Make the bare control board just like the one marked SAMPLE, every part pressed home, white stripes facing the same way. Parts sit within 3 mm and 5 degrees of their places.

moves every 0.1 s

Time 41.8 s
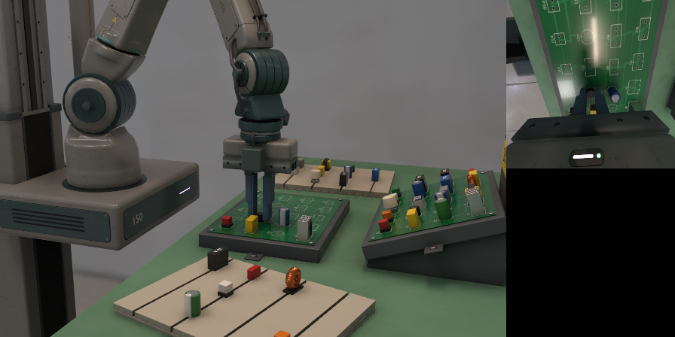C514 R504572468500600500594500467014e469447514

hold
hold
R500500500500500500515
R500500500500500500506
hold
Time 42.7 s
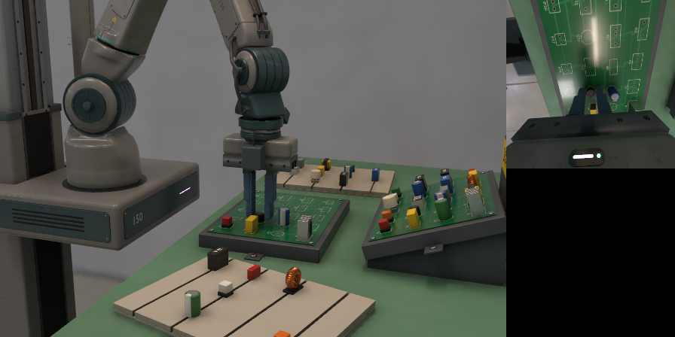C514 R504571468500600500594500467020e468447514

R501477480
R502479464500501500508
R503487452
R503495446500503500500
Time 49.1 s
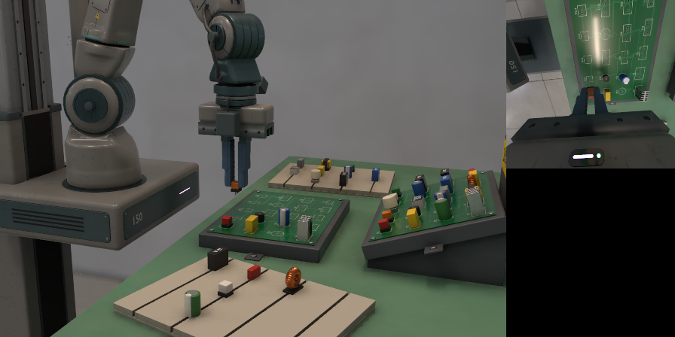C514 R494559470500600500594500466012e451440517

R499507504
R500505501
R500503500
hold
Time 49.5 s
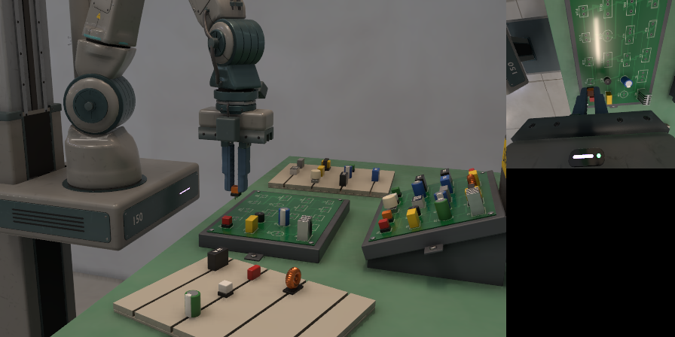C514 R494561471500600500594500466012e453441517

hold
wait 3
R501505500
R501510501500499500500
R501514501
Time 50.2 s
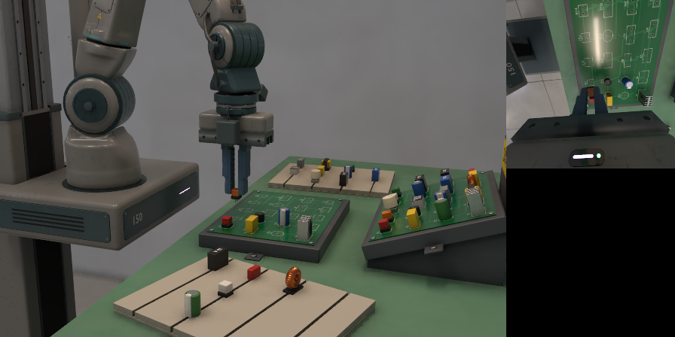C514 R495563471500600500594500466012e454441517

R500514501
R499514500
R499512500
R500509500
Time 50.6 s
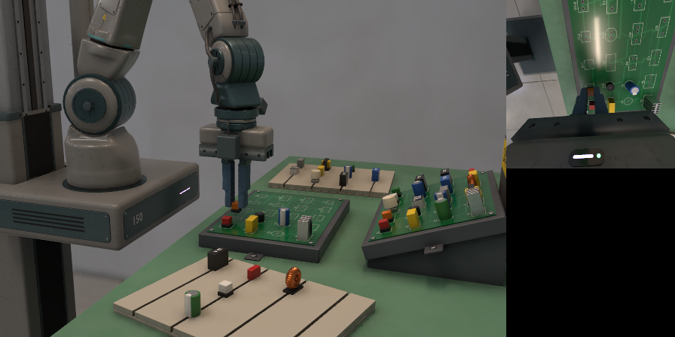C514 R495569471500600500594500467012e459443515

R500507500
R500507500
R500507500
hold
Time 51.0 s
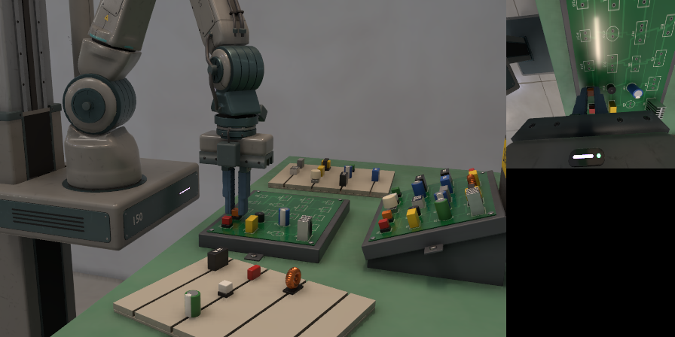C514 R495571471500600500594500467012e461444514

hold
R500500500
hold
hold
hold
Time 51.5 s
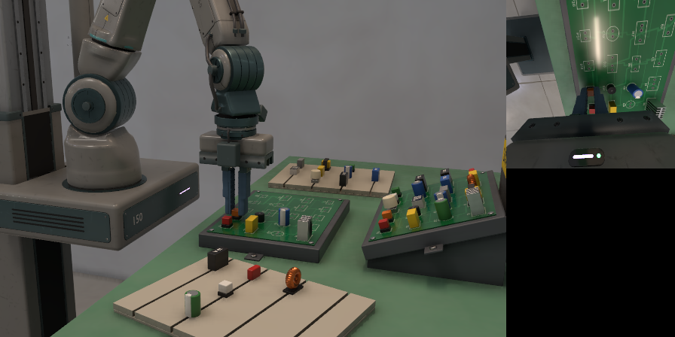C514 R495571471500600500594500467012e461444514

R500500500500500500514
R500500500500500500506
hold
R500493500
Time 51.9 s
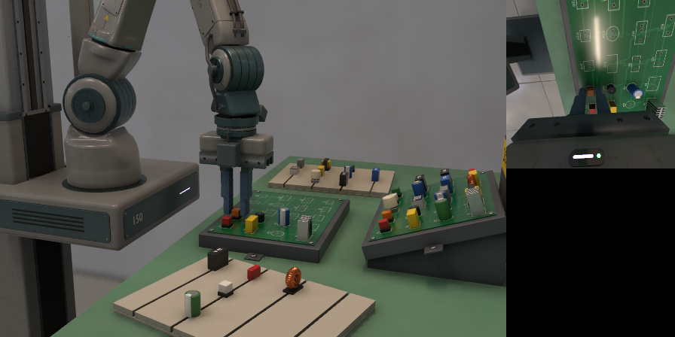C514 R495571471500600500594500467018e461444514

R500485499
R504479488
R509480473500500500511
R514486460500501500500
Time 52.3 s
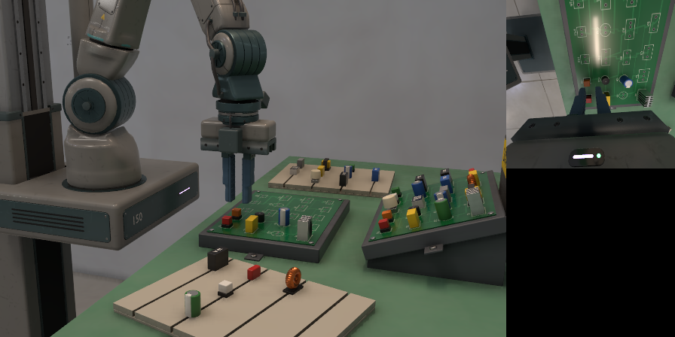C514 R496564466500600500594499467020e458443515

R515494455500503500500
R516499453500505500500
R516500452500507500500
R516500451500508500500
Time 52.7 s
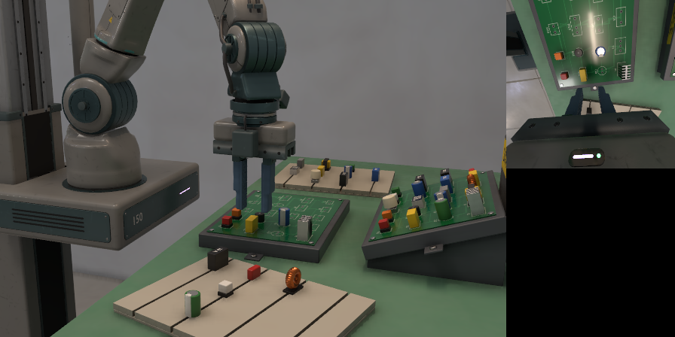C514 R502562447500600500592500461029e469448507

R516500452500508500500
R517501452500508500500
R516501452500508500500
R516502452500508500500
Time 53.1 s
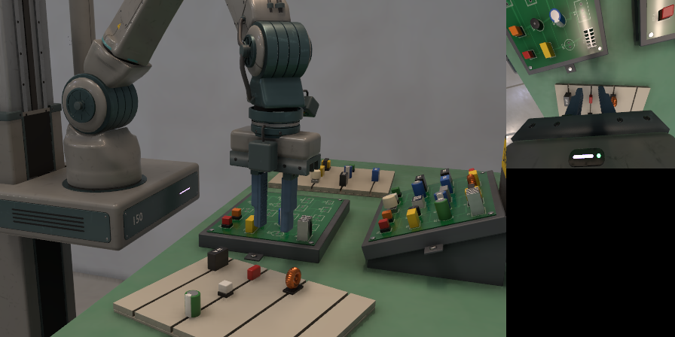C514 R509562428499600500587501451029e479457496

R515503454499508499500
R512505464499507499500
R508506476499506500500
R504507488500503500500
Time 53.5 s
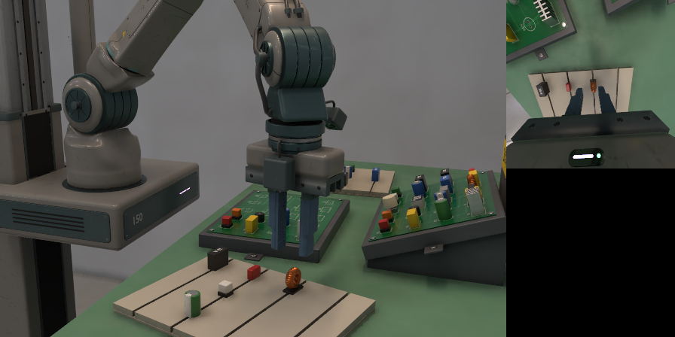C514 R513564413500600500582500442029e485467486

R501507496
R499505500
R500503501
hold
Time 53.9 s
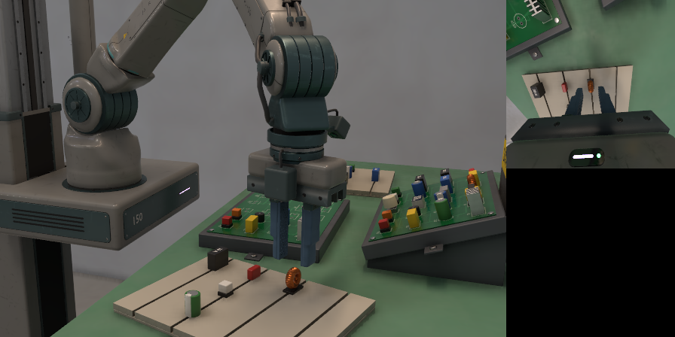C514 R514566412500600500581500441029e486468484

hold
hold
R500505500500501500500
R500510500500503500500
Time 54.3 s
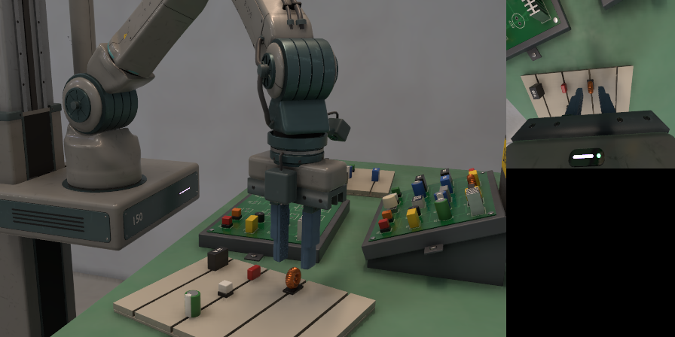C514 R514568412500600500581500441029e486468484

R500515500
R500515500
R500514500
R500510500
